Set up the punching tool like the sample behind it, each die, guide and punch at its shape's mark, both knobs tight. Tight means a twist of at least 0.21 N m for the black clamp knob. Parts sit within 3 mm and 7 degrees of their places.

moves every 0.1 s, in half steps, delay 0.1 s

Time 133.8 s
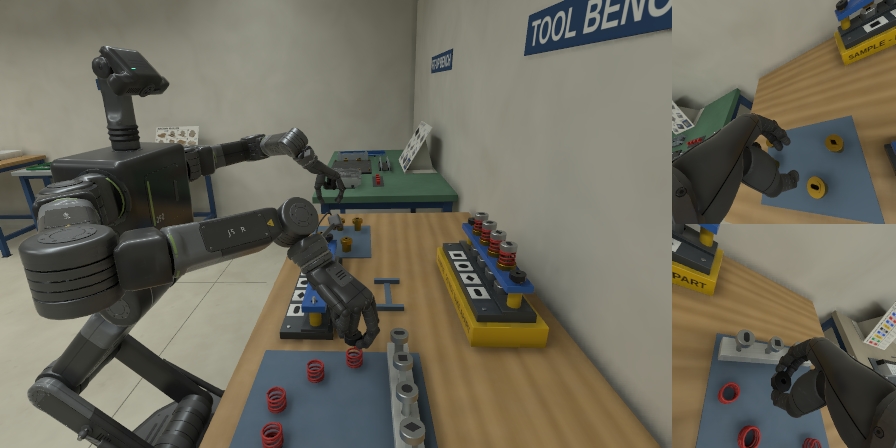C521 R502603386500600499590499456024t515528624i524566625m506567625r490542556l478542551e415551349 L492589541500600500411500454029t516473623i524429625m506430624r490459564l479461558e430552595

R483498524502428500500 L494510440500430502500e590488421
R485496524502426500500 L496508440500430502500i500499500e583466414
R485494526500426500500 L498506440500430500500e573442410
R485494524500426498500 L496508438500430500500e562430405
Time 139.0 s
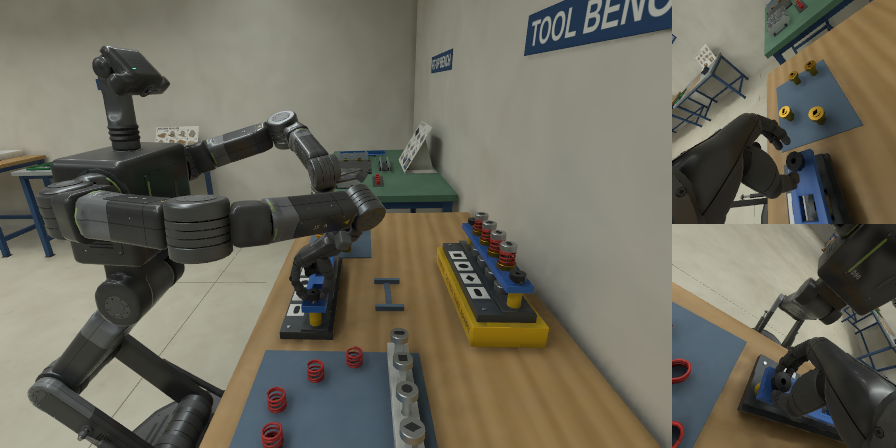C521 R485605423498600502402498521023t515528624i524565625m506566625r490543555l478542551e445550382 L490600504500600500517500401041t515481624i524425625m506425625r490460566l479461560e459530544

L498524500e500492486
L496520503e501496490
L498510502e499490490
L498504500t500497500i500502500m500502500e498488488
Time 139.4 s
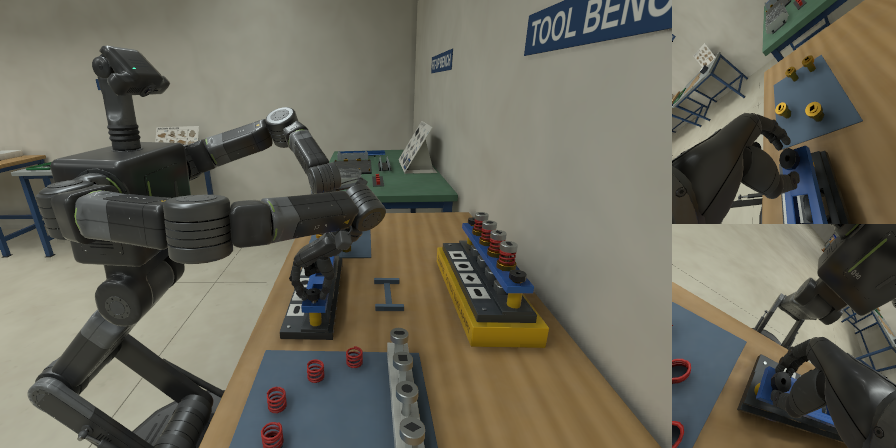C521 R485605423498600502402498521023t515528624i524565625m506566625r490543555l478542551e445550382 L490604504500600500517500401041t515481624i524425625m506425625r490460566l479461560e459529542

Lt500492500i500508500m500508500e499494492
Lt500489500i500512500m500511500
Lt500498500i499501500m500501500
Lt501491498i499502499m500502499r500500498l500500498
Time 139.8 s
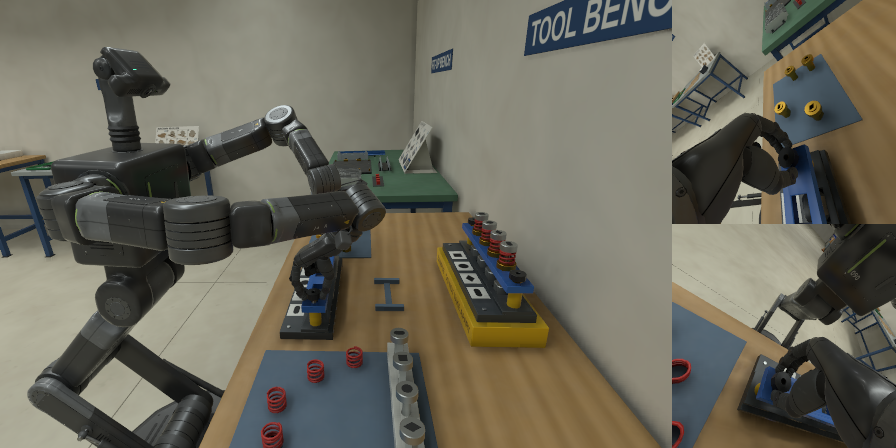C521 R485605423499600502402498521023t515528624i524565625m506566625r490543555l478542551e445550382 L490604504500600500517500401027t515475625i524432626m507433625r490460566l479461560e459528541

Lt502481494i499507497m499506497r500500497
R496502501500504500500 L498498502500504500500t502476492i499511497m499510496r500500497l501500497
R494500501498520498500 L499498504500520500500r500500497
R494500503496542499500e487498476 L499496504500540498500t503477493i498512497m500509497r500500497l501499497
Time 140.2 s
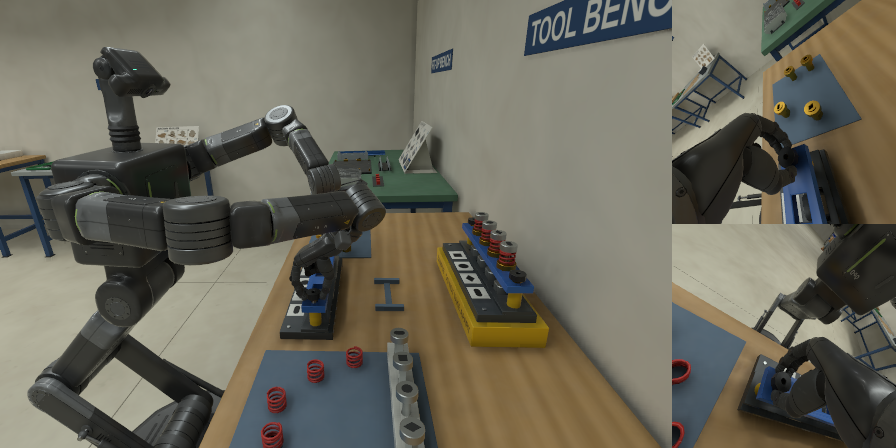C521 R485605423499600502403499526023t514528624i524565625m506566625r490543555l478542551e445550381 L490605504499600500512500401024t515472624i524433625m506434624r490460563l479461557e458527541

R494500503496568499500 L499496504500564498500r500500497
R496500503498586500500e464502442 L498496502500582500500r500500497l500500498
R496500501500598500500 L498496502502592500500r500499497l500500498
R496500501500600500500e446498429 L500498502500594500500e479478551
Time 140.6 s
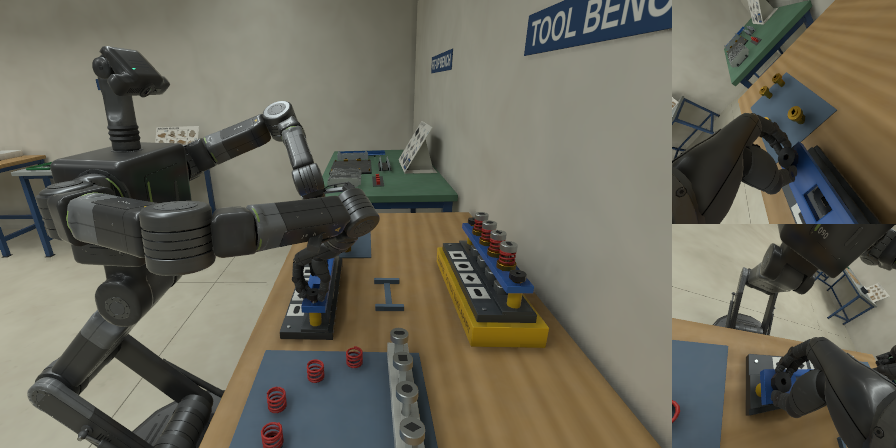C521 R484605423500600500430500572023t514528624i524565625m506566625r490543555l478542551e438550370 L490604504500600500462500408023t515472624i523433625m506434624r490460559l479460554e456524547

R496500503500600500500 L500498502500592500500t502477492r500499498l500499498
R498500502502600500500 L500498502500594500500
R498500502502598500500e435488438 L500498502500592498500e469494573
R498500500502598500500 L500498502498592498500r500499499l500499499
